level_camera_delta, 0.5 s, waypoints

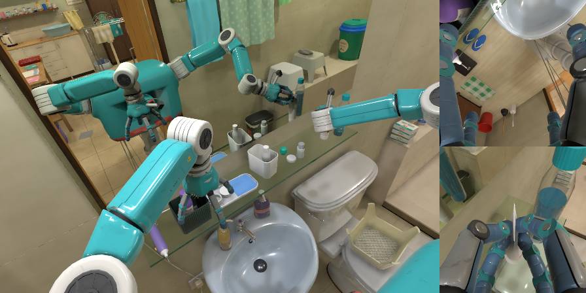R 364 552 838, 39 44 81, 50 64 -59, 6, tips 0 -6 122, 10 0 122, 0 13 123, -9 0 123. L -90 487 388, 0 100 0, 83 0 55, 126, tips 0 73 123, 73 0 123, 0 -73 123, -73 0 123. Camera 679, -7 62 78, 99 12 0

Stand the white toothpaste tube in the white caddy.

R489486494500500500494t500514490i478502485m500475483r522502485 L500500500
